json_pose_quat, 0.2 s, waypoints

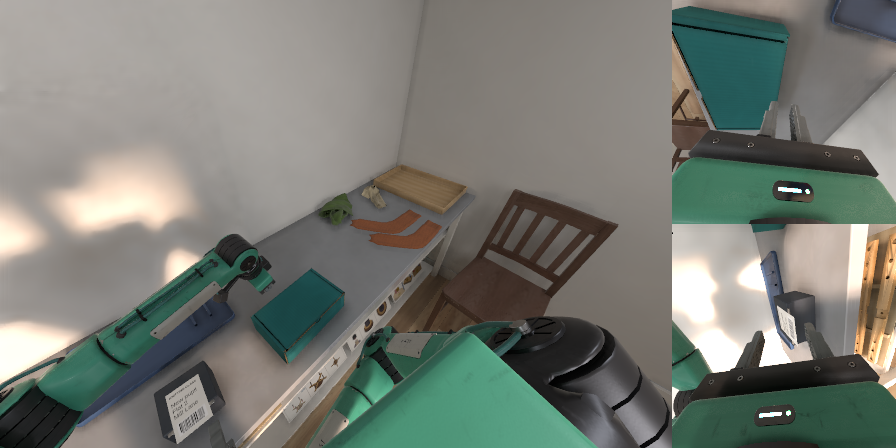R 336 98 123, 92 16 -36, -35 -7 -93, 60. L 614 -94 185, 24 -20 -95, 94 29 17, 18. Base. Camera 129 -45 764, 67 -41 -62, -53 -85 0
{"right": {"position": [0.336, 0.098, 0.123], "rotation": [0.433, -0.633, 0.527, -0.365], "gripper": 0.060}, "left": {"position": [0.614, -0.094, 0.185], "rotation": [0.158, 0.595, 0.788, -0.010], "gripper": 0.018}, "base": [0.000, 0.000, 0.000]}

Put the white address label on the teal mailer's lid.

{"right": {"position": [0.353, 0.144, 0.093], "rotation": [0.471, -0.602, 0.508, -0.397]}, "left": {"position": [0.613, -0.094, 0.184], "rotation": [0.158, 0.599, 0.785, -0.012]}}
